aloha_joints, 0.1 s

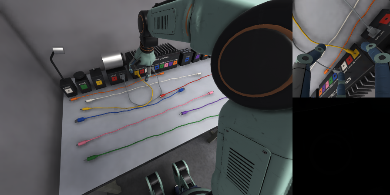R joints -1 6 85 2 57 -8, 565 17 108, 30 4 -95, 94 13 30, 91, tips 0 -47 154, 49 28 152, -49 29 152. Torso joints 45. Base. Camera 90 181 466, 62 -24 -75, -37 -93 0
[-0.016, 0.111, 1.488, 0.036, 0.993, -0.139, 0.64, 0.000, -0.047, 0.154, 0.049, 0.028, 0.152, -0.049, 0.029, 0.152, 0.045, 0.000, 0.000, 0.000]

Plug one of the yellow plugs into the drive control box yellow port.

[-0.016, 0.112, 1.488, 0.036, 0.993, -0.139, 1.00, 0.000, -0.082, 0.146, 0.071, 0.041, 0.146, -0.070, 0.041, 0.147, 0.045, 0.000, 0.000, 0.000]
